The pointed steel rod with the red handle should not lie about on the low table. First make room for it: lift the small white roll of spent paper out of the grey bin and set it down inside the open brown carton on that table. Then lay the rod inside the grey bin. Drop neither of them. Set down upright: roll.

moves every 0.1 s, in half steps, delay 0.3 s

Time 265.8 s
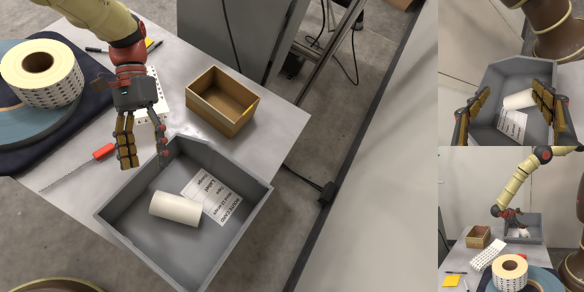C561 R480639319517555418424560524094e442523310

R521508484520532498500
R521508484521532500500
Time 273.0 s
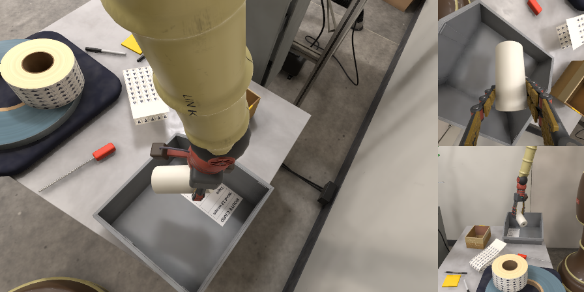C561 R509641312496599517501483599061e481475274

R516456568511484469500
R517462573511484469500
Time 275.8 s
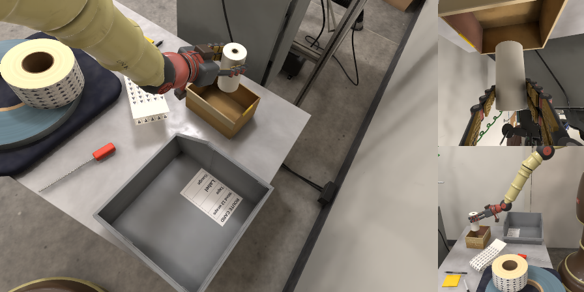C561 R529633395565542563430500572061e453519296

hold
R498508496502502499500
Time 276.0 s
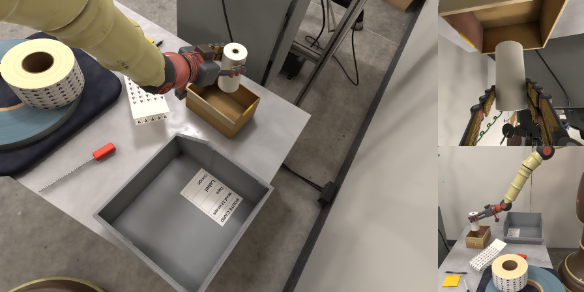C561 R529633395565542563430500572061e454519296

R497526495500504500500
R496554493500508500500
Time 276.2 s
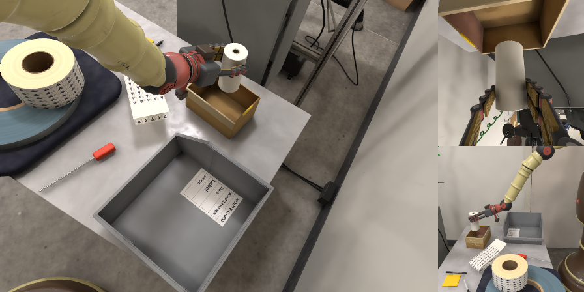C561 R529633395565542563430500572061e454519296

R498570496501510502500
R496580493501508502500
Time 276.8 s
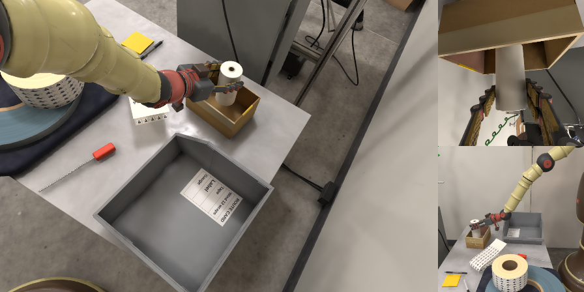C561 R529651395569542558436499577061e451536296

R500514496
R499504498
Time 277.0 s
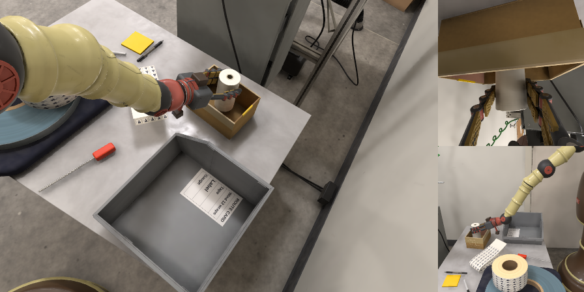C561 R529657394569542559436499577061e450545295

R499500498
R501500497500500500500
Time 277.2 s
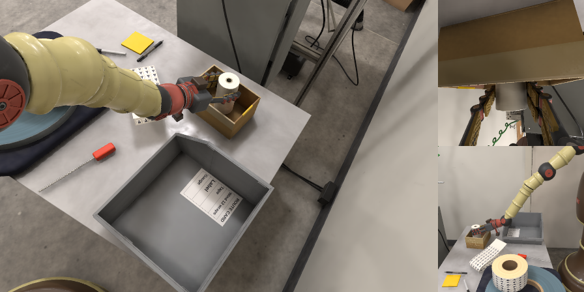C561 R529660394569542559436499576061e450549294

R500500496
hold
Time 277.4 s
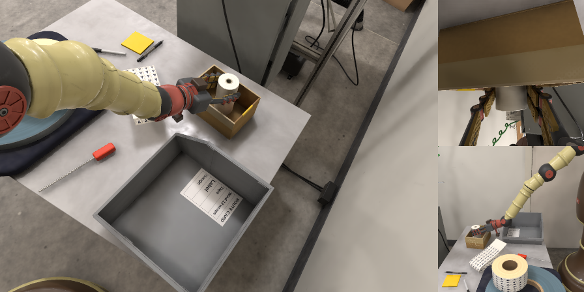C561 R529661394569542559436499576061e449551294

hold
R500500496500500500519
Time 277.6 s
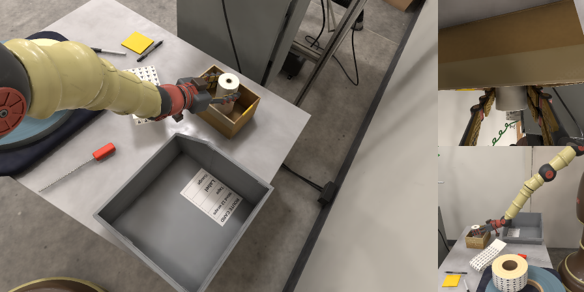C561 R529661395569542559436499577061e449552294

hold
hold
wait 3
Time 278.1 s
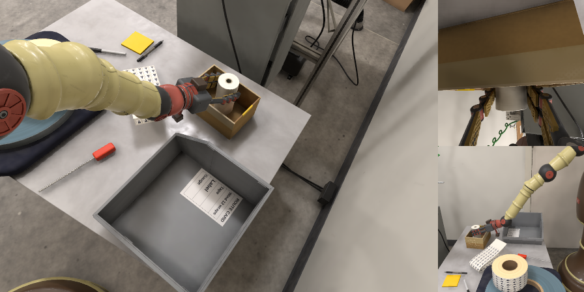C561 R529661395569542559436500577061e449552293

hold
hold
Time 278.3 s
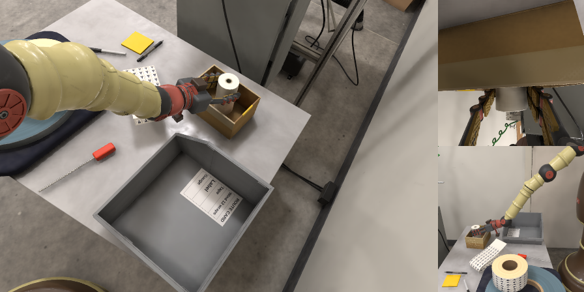C561 R529662394569542559436500577065e449552293

hold
hold
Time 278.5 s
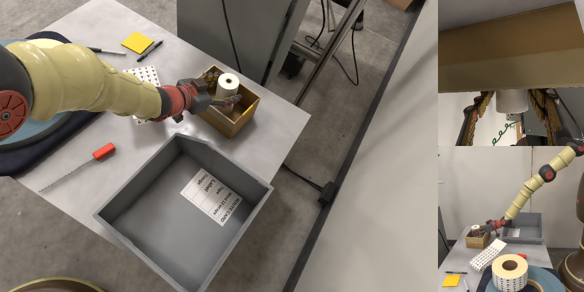C561 R529662394569542559436500577079e449552293

hold
hold
R498494496
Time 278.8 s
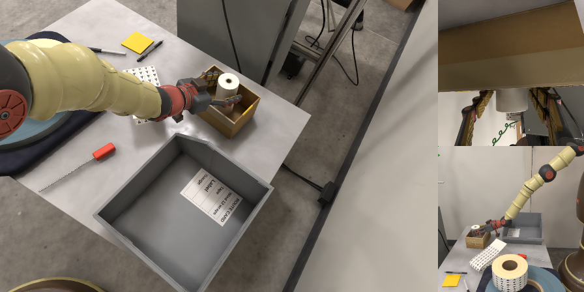C561 R529662394569542559436500577080e449552293

hold
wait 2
R493488490
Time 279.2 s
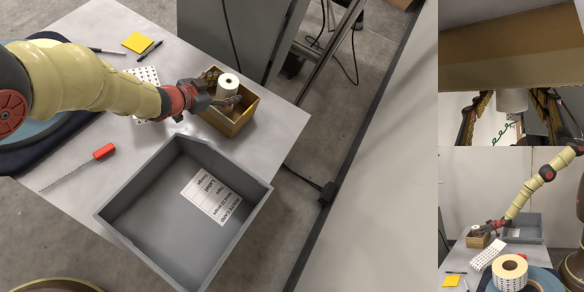C561 R529662394569542559436500577080e449552293

R484480483
R464466472
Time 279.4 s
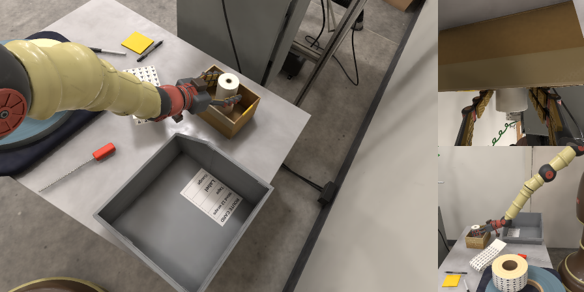C561 R528662394569542559436500577080e449552293

R445456457499500503500
R428454450495500507500
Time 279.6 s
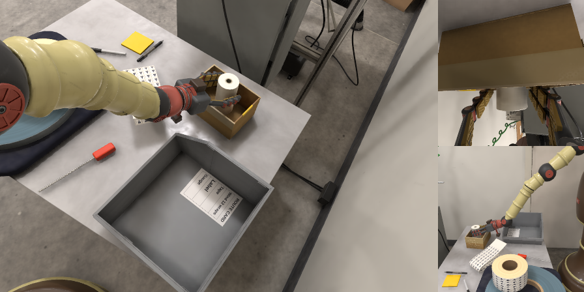C561 R527661393569542559435500576080e449551294

R421462447490500510500
R417472447488500511500
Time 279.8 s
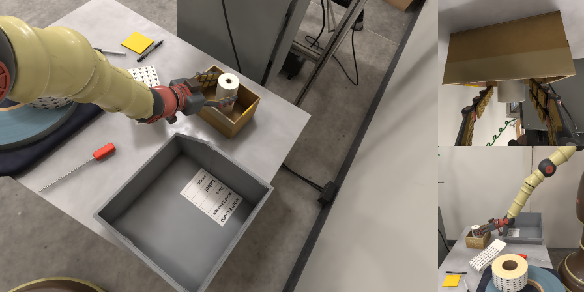C561 R523657390569542559435499576080e449544295

R413478449487502514500
R412484450487502514500
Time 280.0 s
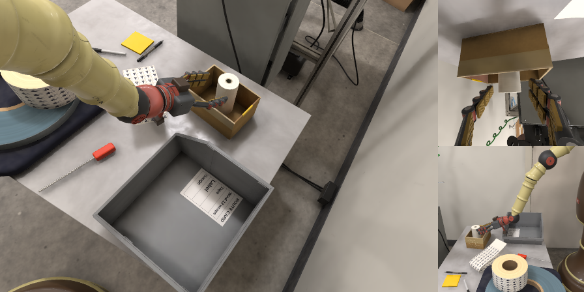C561 R514653384567546558435499576080e447532297

R412490450487500514500
R409496449486500517500
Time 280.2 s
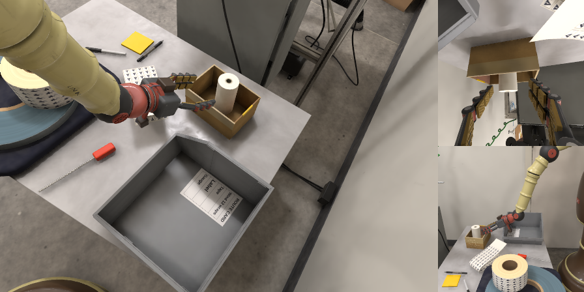C561 R505650379565551556435500576080e444522298

R408498452486500517500
R408500452487500514500
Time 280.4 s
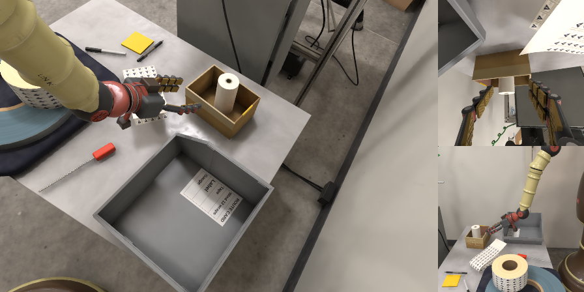C561 R495649373562557554435500576080e439514299

R406504453487500514500
R406506453485500515500
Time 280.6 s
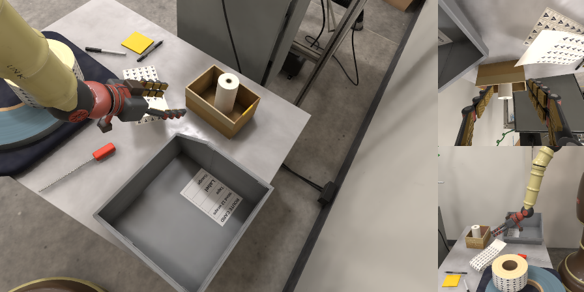C561 R485649368558563551434500576080e435508299

R406508453486498517500
R409510454486498517500
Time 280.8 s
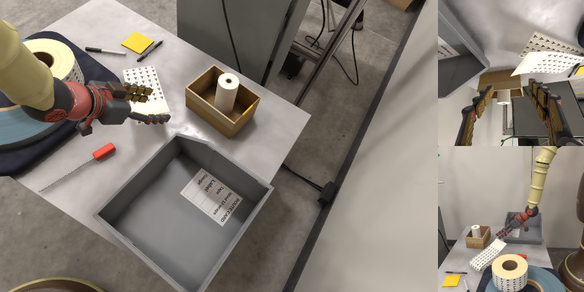C561 R475649363555568548434500575080e430503300

R411514453487500514500
R417520456491500512500
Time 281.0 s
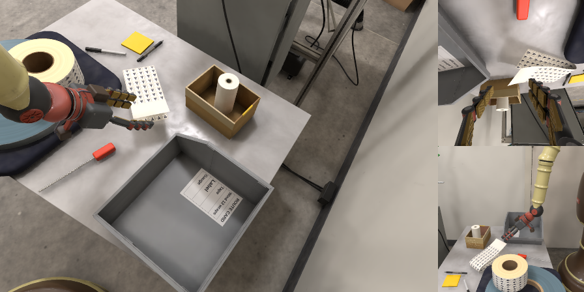C561 R465650358551574544434500575080e425499301

R432526462495500507500
R456524474497500504500
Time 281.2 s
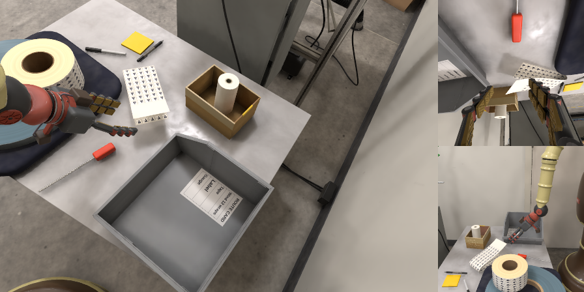C561 R455652353546578541433500575080e420496301

R477518487
R492510493
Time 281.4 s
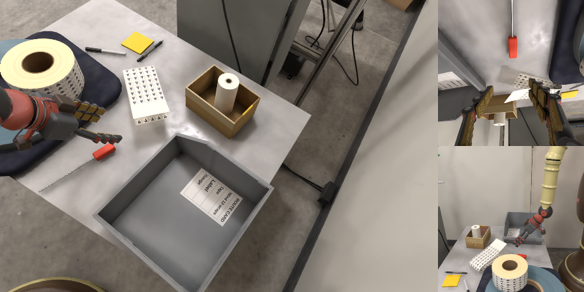C561 R447655349544581539434500575080e415496301

hold
hold
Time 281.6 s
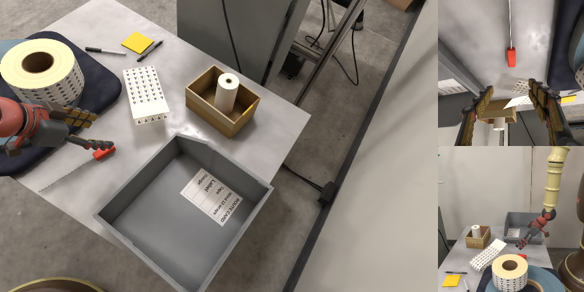C561 R443657347543581538434500575080e411498301

hold
hold
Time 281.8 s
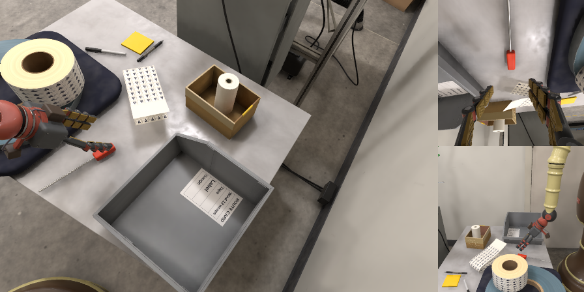C561 R442659346543582538434500575080e411499302

hold
R500496500
R501498502
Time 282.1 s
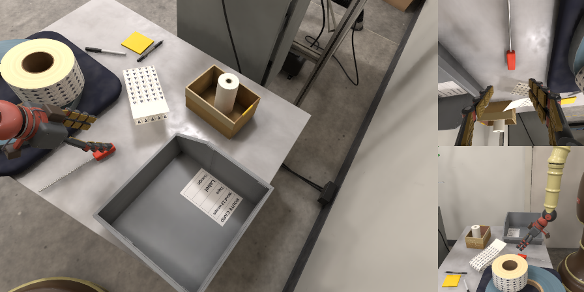C561 R442659346543582538434500575080e411499301

hold
Re504500520
hold
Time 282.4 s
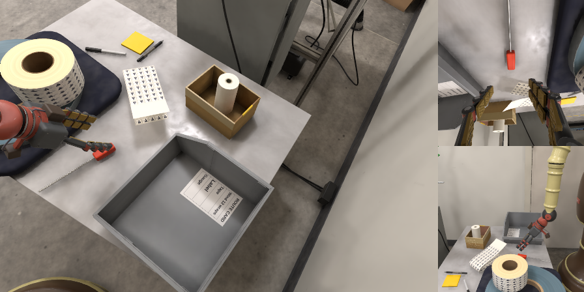C561 R442659346543582538434500575080e411499302

R501496497
R493496490500500500466
